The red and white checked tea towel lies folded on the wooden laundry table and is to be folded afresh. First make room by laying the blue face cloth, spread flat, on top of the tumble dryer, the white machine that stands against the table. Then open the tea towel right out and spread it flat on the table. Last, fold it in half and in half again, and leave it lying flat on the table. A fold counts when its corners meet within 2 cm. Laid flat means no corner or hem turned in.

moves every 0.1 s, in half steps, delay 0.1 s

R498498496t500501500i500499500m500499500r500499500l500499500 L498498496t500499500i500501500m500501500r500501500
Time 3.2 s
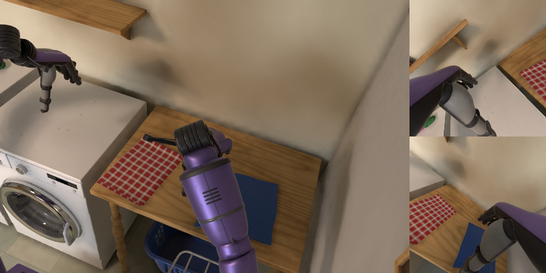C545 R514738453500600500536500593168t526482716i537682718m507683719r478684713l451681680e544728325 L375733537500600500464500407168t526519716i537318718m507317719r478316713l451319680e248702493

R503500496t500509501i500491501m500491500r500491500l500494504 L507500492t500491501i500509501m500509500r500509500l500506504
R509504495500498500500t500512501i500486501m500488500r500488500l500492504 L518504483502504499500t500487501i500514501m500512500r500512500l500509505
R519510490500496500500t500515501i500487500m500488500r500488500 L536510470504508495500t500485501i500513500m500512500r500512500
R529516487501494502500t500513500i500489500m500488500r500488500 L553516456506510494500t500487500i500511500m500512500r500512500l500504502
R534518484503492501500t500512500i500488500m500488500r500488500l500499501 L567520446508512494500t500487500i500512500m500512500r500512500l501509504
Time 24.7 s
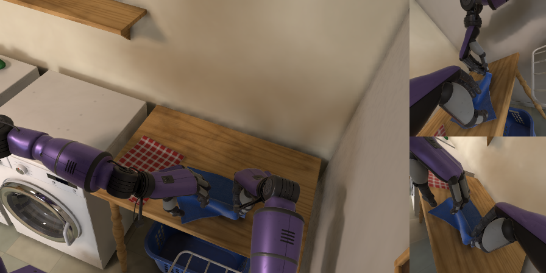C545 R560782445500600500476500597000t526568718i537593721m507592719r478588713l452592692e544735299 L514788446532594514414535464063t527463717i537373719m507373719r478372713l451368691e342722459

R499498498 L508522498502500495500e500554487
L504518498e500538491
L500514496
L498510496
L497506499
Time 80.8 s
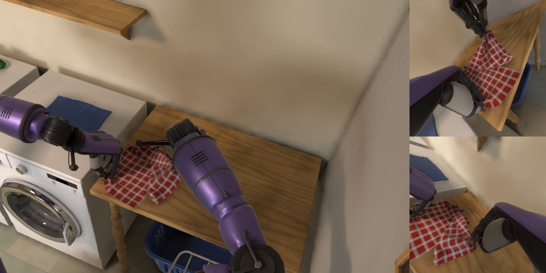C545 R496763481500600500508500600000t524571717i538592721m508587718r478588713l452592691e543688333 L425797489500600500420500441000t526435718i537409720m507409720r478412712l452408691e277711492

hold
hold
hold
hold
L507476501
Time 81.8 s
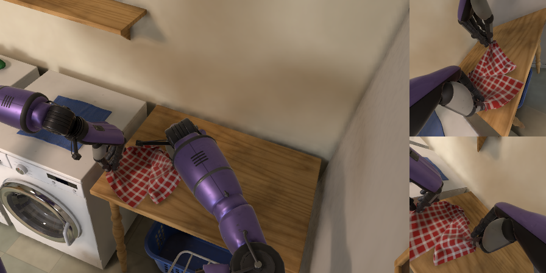C545 R496763481500600500508500600000t524571717i538592721m508587718r478588713l452592691e543687333 L430783490500600500420500440000t526434719i536410721m506410720r478412712l452408691e280704492

L509462500e514494497
hold
L499500498
hold
hold
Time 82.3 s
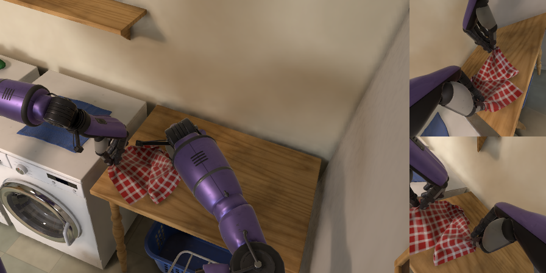C545 R496763481500600500508500600000t524571717i538592721m508587718r478588713l452592691e543687333 L432776491500600500420500440000t526434719i536410721m506410720r478412712l452408691e283699491

hold
hold
hold
hold
hold
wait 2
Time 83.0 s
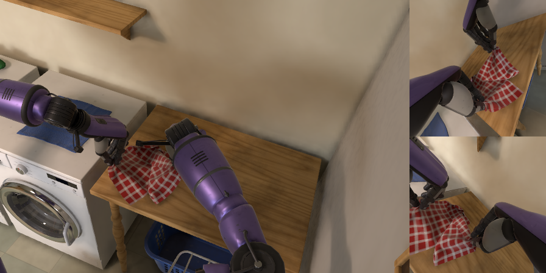C545 R496763481500600500508500600000t524571717i538592721m508587718r478588713l452592691e543687333 L432776491500600500420500440000t526434719i536410721m506410720r478412712l452408691e283699491

hold
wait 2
R512492493500498500500 L501490497500504500500
R528486489502494499500 L503480501503510501500
R550476483504490498500 L507466505504518500500
R567468478504488500500 L510456506504524498500
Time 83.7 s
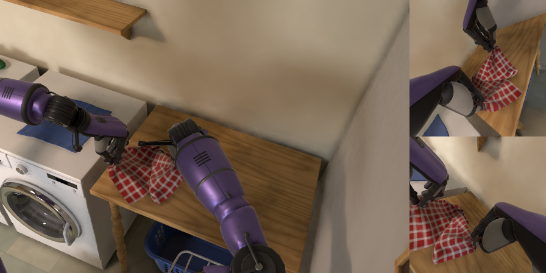C545 R499762481501600500505500600000t524571717i538592721m508587718r478588713l452592691e544688331 L433774491500600501417500444000t526434719i536410721m506410720r478412712l452408691e283698491

R582462475504486500500 L510448510504528498500
R588462474504484498500e504506473 L511444512505530497500e497492499
R588462474505484497500e503506480 L512444510505530497500
R588460474505486497500e502508487 L512444510505530497500
R588458474504486498500e501504493 L512444510505530497500
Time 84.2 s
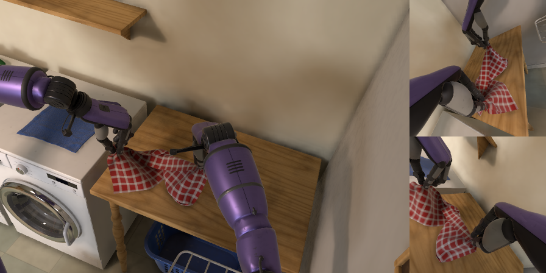C545 R521753475503600505489495599000t524571717i538592721m508587718r478588713l452592691e546690317 L436761494501600506405502469000t526434719i536409721m506410720r478412712l452408691e281693491

R586458475504486498500 L513440511505530497500
R583454476505490497500 L515440515506528499500
R579448483509494495500 L520432521510526497500
R573438488511496494500 L524426524512524498500e537490489
R566430492511500494500 L527420526515522499500e549480485
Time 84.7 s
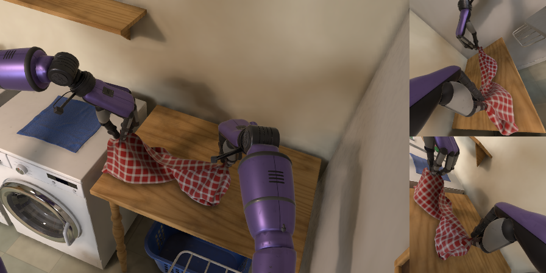C545 R545741469504599512476489596000t524571717i538592721m508587717r478588713l452592691e547692308 L441745500504599512400504499000t526434719i536409721m506410720r478412712l452408691e284690490

R563426496512502493500 L529416530517520498500e554480483
R563428496514502492500 L528416528517520498500e553482481
R563428496514502492500 L529418530517520498500e560478477
R562426497514502492500e498488526 L529416532517522498500e561480474
R556424499514502492500e497484529 L528416531519520497500e565474472
